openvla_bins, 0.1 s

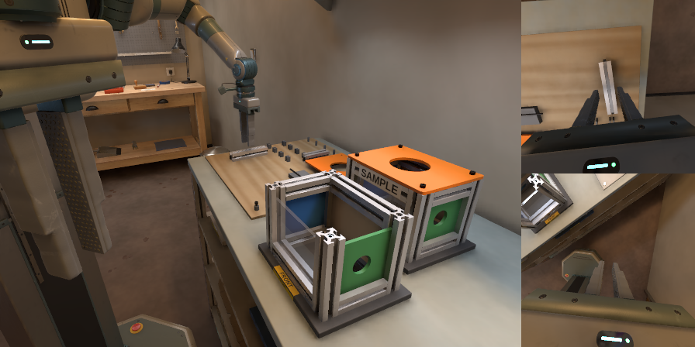R -146 60 240, 3 91 41, -32 39 -86, 20. L -48 -123 1130, 3 91 41, -46 -35 81, 44. Base. Camera 422, -3 -91 -41

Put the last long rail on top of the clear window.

128 128 128 128 128 128 39 128 135 132 128 128 128 88 128 128 128
